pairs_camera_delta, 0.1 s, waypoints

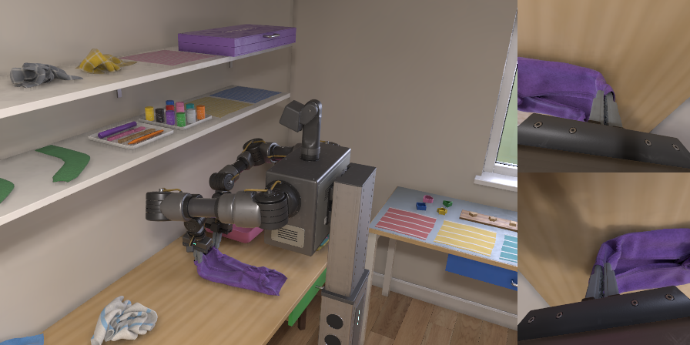R -186 314 2043, -16 95 26, 91 25 -34, 4. L -247 357 1935, -2 83 56, -91 -25 34, 3. Base. Camera 1152, 2 -92 -38

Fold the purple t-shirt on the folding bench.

R: position x=+24 y=-25 z=-19 rotation rx=-0.2 ry=+0.3 rz=-0.4 grip=-1 | L: position x=+23 y=-26 z=-18 rotation rx=-0.5 ry=+0.2 rz=-0.6 grip=-1 | base forward=+0 left=+0 turn_left=+0.0
